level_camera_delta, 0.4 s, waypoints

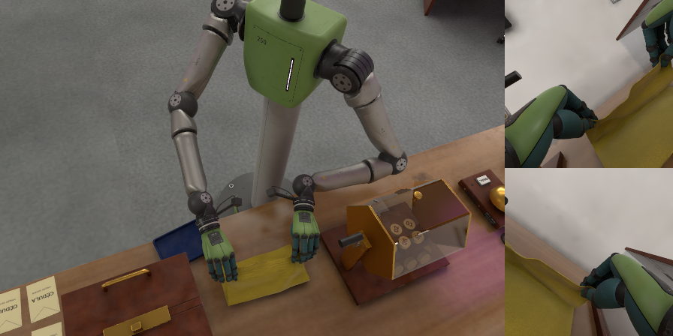R 6 1010 328, 26 77 -59, 31 -64 -70, 0, tips 15 43 124, 23 54 127, 5 48 125, -12 47 122, -28 49 109. L 193 1016 387, -5 69 -72, 4 72 69, 0, tips 12 -47 124, 22 -51 126, 1 -51 126, -13 -46 121, -27 -49 109. Camera 1094, 5 82 57, 100 -6 0

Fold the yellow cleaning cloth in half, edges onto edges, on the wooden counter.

R489520524509486506500t506541474i495470485m500488493l500500500 L490521525519493498500t509460474i496526486m504513493r500500500l500500500
